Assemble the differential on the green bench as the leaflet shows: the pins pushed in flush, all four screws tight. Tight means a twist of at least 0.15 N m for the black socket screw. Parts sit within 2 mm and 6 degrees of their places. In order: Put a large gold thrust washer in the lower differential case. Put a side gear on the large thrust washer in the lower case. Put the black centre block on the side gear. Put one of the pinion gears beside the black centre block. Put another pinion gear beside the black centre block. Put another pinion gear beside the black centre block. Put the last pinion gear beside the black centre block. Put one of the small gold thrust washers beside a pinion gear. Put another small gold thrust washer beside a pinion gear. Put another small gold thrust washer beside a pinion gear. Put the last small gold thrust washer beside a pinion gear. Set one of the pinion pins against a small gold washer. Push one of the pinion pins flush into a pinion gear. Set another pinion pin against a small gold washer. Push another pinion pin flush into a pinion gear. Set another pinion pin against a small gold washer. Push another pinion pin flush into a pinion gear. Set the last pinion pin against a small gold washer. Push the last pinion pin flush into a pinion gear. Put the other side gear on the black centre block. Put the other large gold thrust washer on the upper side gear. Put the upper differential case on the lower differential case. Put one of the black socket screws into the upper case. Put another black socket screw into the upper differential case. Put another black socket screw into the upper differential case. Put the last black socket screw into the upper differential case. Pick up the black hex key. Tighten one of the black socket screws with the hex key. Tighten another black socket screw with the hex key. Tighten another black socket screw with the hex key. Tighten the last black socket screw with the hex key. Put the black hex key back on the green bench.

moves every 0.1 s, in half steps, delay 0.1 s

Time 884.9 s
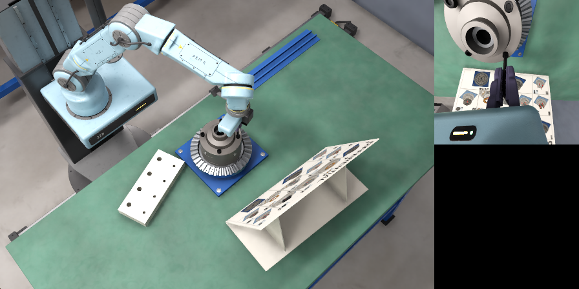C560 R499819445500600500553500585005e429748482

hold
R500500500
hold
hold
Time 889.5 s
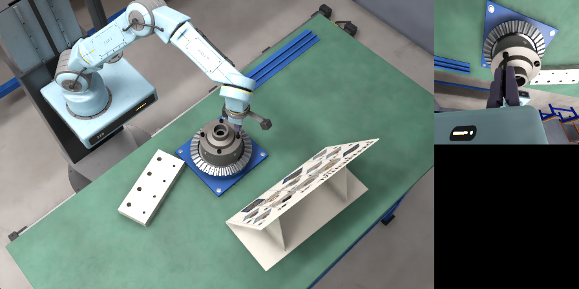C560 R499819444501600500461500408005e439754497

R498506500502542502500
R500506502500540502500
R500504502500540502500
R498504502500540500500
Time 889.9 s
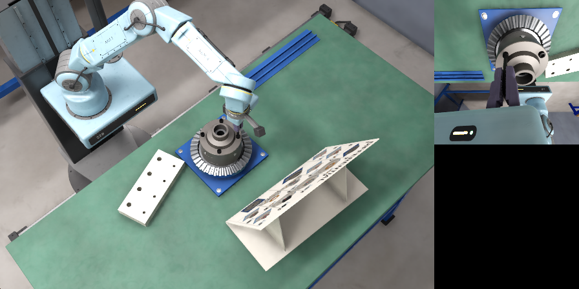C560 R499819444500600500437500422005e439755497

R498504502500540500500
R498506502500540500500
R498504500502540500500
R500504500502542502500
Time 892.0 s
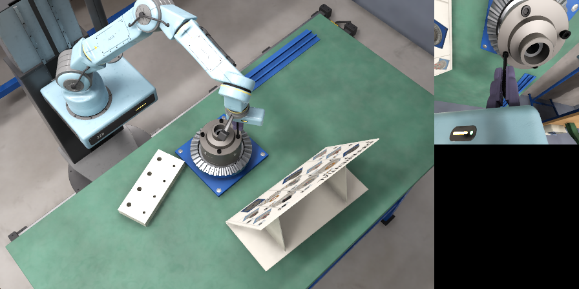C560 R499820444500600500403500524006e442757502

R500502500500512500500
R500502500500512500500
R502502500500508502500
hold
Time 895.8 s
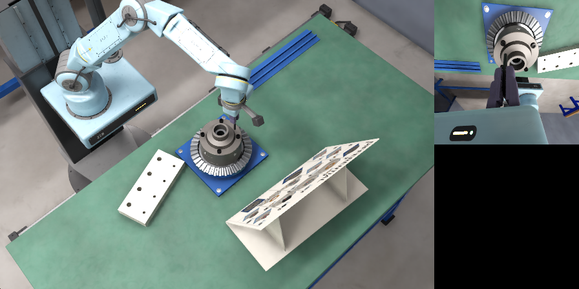C560 R496808444501600500450500413005e435750497

R492498501500464500500
R488500501500464500500
R488500499502464500500
R488500499500464500500
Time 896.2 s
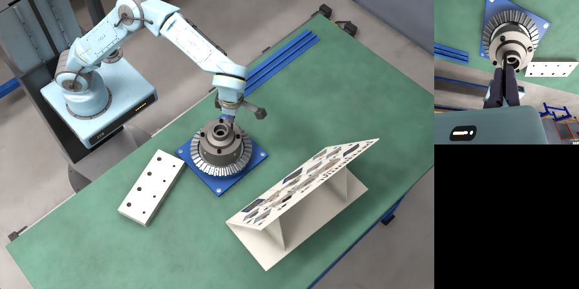C560 R494808444500600500480500402005e432748496

R486500499500464500500
R486500501500464500500
R486502499500462500500
R488502501500464500500
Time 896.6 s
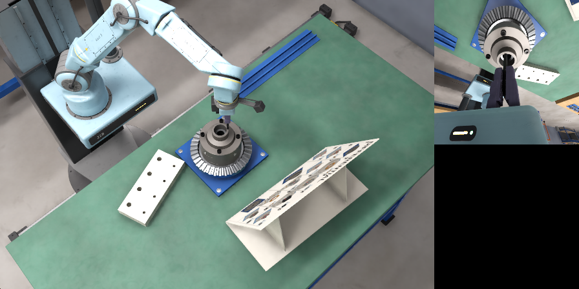C560 R491808444500600500508500400005e429745496

R486500501500464500500
R484500503500464500500
R484500503500464500500
R486502503500464502500
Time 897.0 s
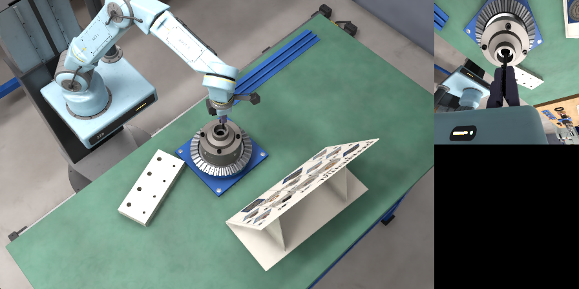C560 R488808445500600500536500407005e426742496

R486500501500464500500
R486500499500464500500
R484498499500464500500
R486498501500464500500
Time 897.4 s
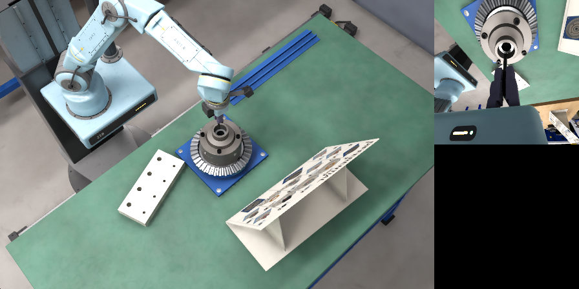C560 R484808445500600500561500420005e422740495

R486498503500464500500
R488498503500464502500
R486498503500464500500
R484500501500464500500
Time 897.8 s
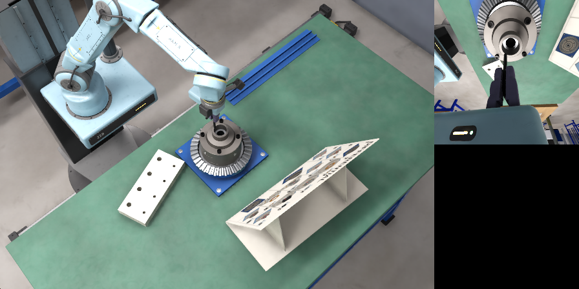C560 R481808445500600500580500440005e419738494

R484498501500464500500
R486500503500464500500
R488500503500464500500
R488500501500464500500
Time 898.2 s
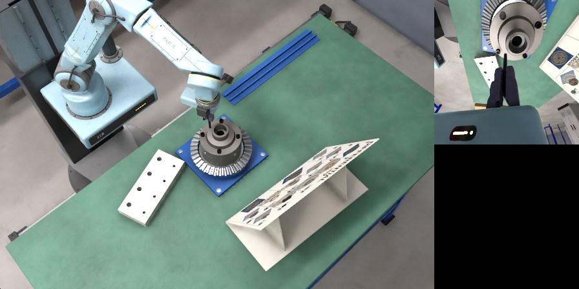C560 R478808446500600500592500462005e416737494

R488500501500464500500
R488502501500464500500
R490504501500464502500
R492504501500464502500
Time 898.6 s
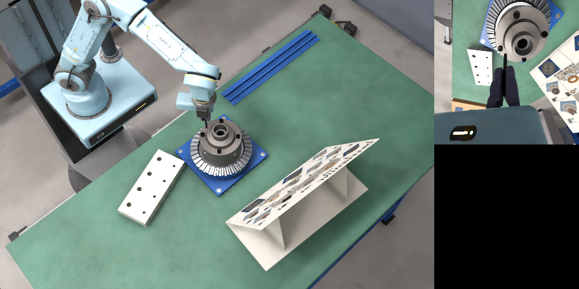C560 R476808446500600500599500489005e413735493

R492504503500464500500
R492504503500464500500
R492506501500464500500
R494508502500464500500
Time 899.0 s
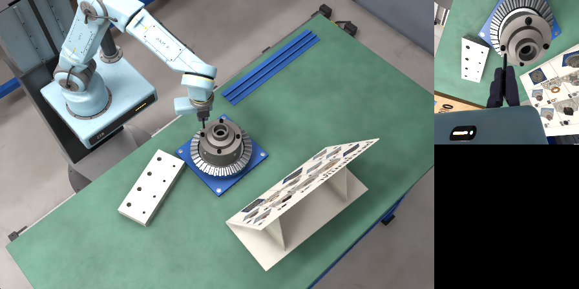C560 R474810447500600500598500521005e411734492

R494510500500464500500
R494510500500464500500
R494512502500464500500
R496510502500464500500
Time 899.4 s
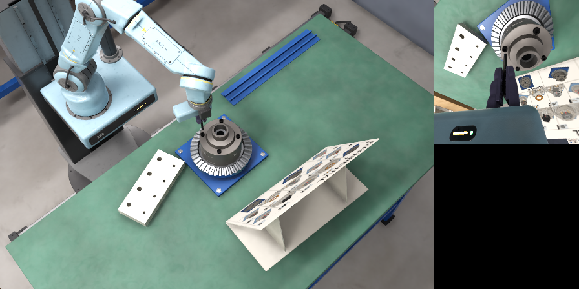C560 R473812447500600500588500547005e409734490

R496510502500464500500
R498510502500462500500
R500510502500464500500
R500508500500464500500
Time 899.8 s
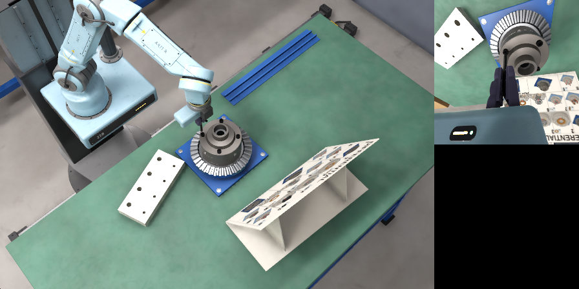C560 R472814447500600500572500570005e409734489

R500508500500464500500
R500506500500464500500
R500506500500464500500
R500504500500464500500
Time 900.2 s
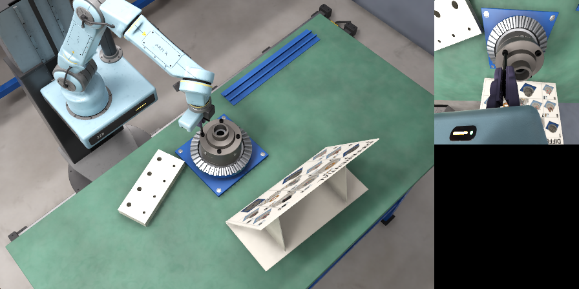C560 R472816447500600500552500585005e409734488

R498502498500466500500
R498500500500480500500
R498500500500494498500
hold
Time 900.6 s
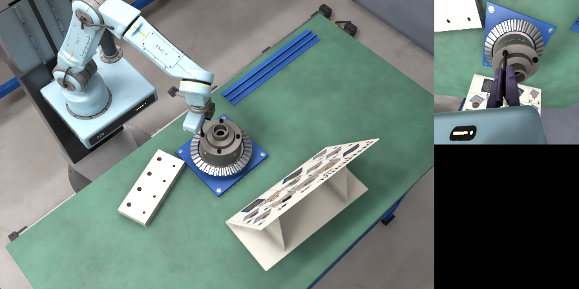C560 R472816447500600500534500594005e408734487

R500500500500500500500
hold
R502498498
hold
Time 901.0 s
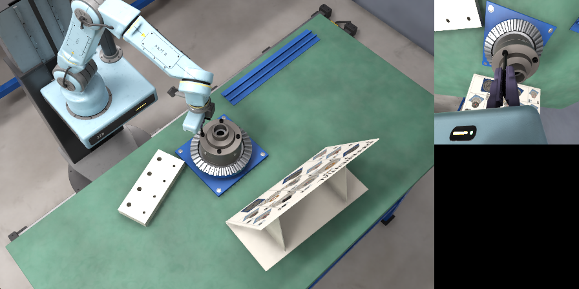C560 R472816447500600500534500594005e408734487

R502502498
hold
R500504500
hold
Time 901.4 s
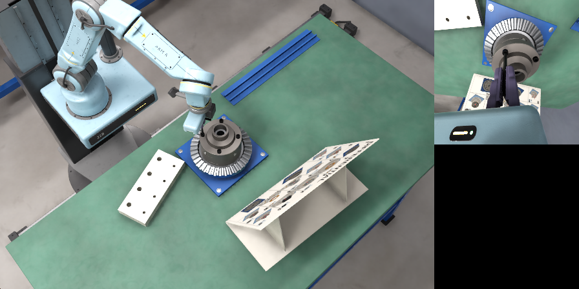C560 R472816446500600500534500594005e408734487

R500504500
R500504500
R500504500
R500504500
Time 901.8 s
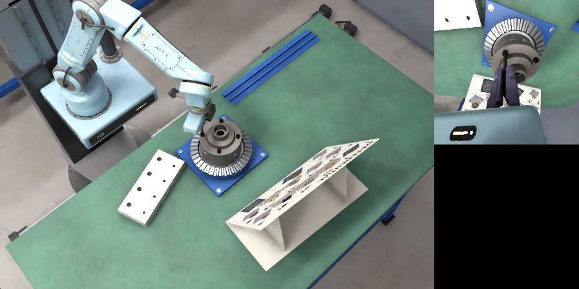C560 R472817446500600500534500594005e409734487

R500504500
R500504500
R500502502
R500502502
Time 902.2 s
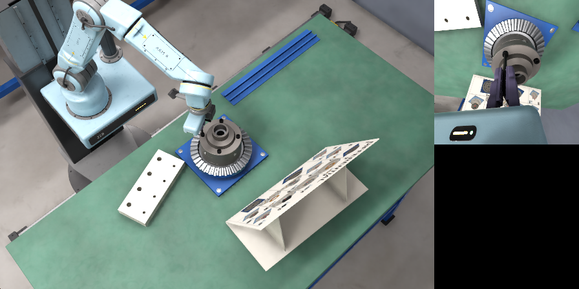C560 R472818447500600500534500594005e409734486

hold
hold
R500502500502504500500
R500502500502526500500
R502504502500552500500
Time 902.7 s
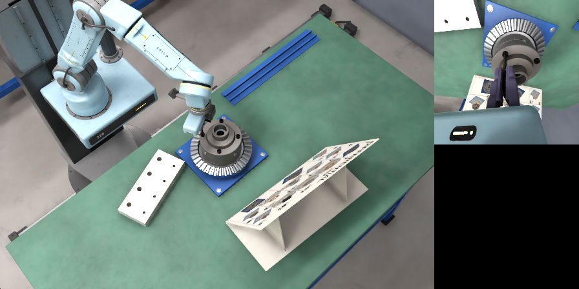C560 R472818446500600500543500590005e409734487

R502504500500562502500
R502504500502566502500
R502504500502566500500
R502504500500568500500
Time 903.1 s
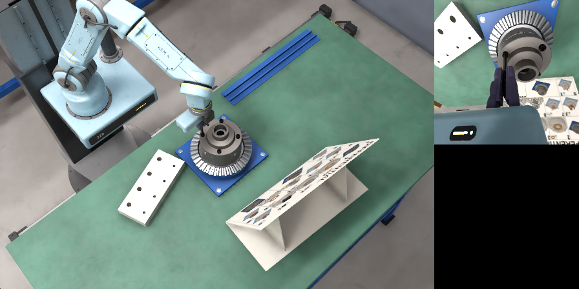C560 R472818446500600500580500559005e411735489

R500504500500566500500
R500504500500566500500
R500502500502566500500
R500504500502568500500
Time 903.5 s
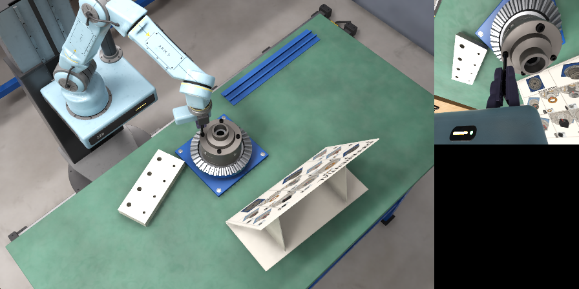C560 R473818446500600500599500513005e413735491

R500504500502568500500
R500504500500566500500
R500504500500568500500
R500504500502568500500
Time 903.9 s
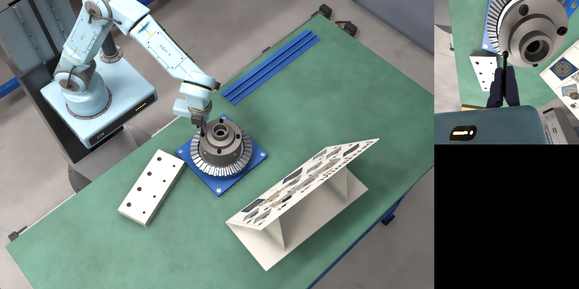C560 R472818446500600499593500462005e414736493

R500504500502566500500
R500504502500566500500
R498504502500568498500
R498504500502566498500
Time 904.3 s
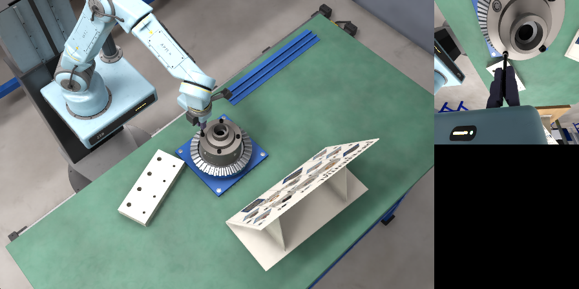C560 R472818446500600499562499422005e416736496

R498504500502566500500
R498504500502566500500
R498504502500566500500
R498502502500568500500
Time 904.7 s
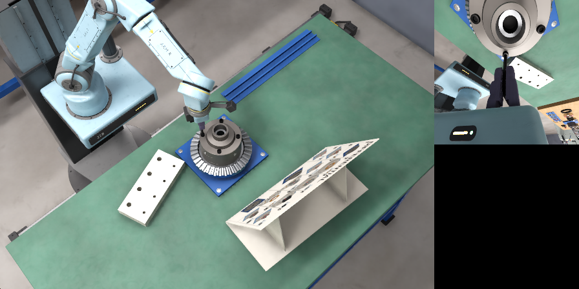C560 R472818445501600500516500401005e417737498

R498504502500568500500
R498504502502566500500
R498504502502566500500
R498504502502566500500
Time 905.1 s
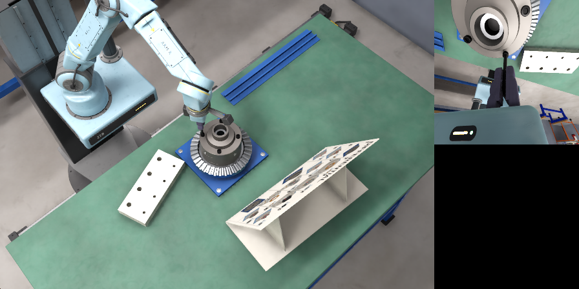C560 R472818445501600500465500406005e419738501

R500504504500566502500
R500504504500566502500
R500504504500566500500
R500502502502566500500
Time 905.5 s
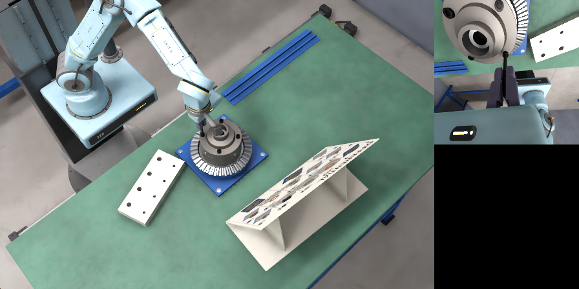C560 R472818446500600499428500430005e421739504

R500504502502568500500
R500504504500568500500
R500504504500566500500
R500504504500566500500
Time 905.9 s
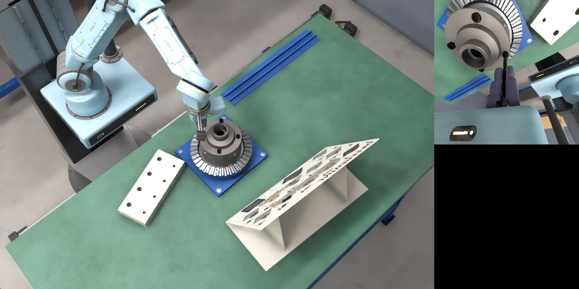C560 R471818446500600500402500480005e424741507

R500504504500568500500
R500502504500568500500
R502504502502566500500
R502504502502566500500
